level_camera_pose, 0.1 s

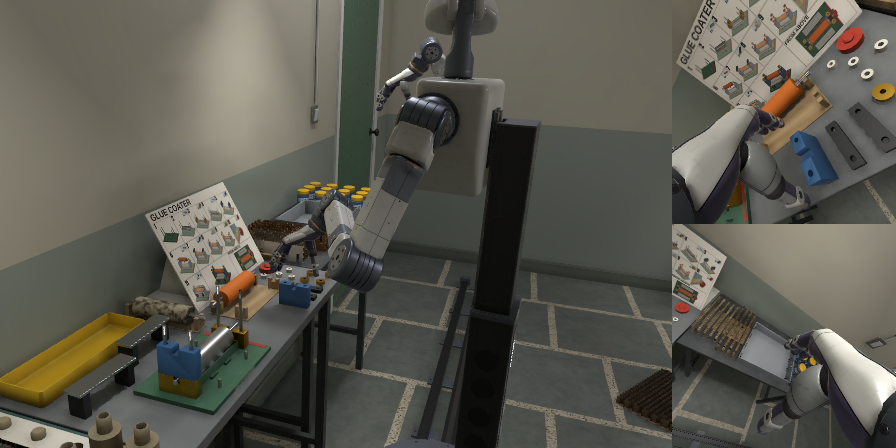R 208 185 1912, 0 100 0, -91 0 40, 96, tips 15 -12 123, 21 106 124, 4 106 125, -13 107 122, -28 104 102. L -90 592 1435, -6 98 -17, 95 0 -32, 96, tips 15 12 123, 21 -102 126, 4 -106 126, -12 -106 122, -28 -105 102. Base. Camera 701, 1 30 95, 100 -4 0
R552546728500600500409500540096t500500500i500500500m500500500r500500500l500500500 L477648609494598483595500468096t500500500i500500500m500500500r500500500l500500500 B500500500

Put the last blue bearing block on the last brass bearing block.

L477655609494598483595500468096i500496498m500499500
